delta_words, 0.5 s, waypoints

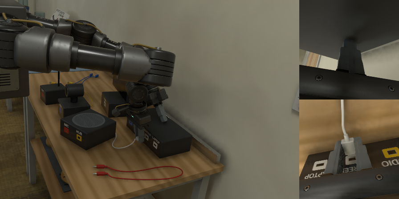R 29 591 1036, 15 98 9, -52 0 85, 19. L 124 544 1132, 47 82 -34, 59 0 80, 0. Base. Camera 635, 4 38 92, 99 -12 0

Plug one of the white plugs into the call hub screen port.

R right 10 down 2 away 5 tipaway 0 close 19 L down 5 tipaway 0 open 1 B500500500
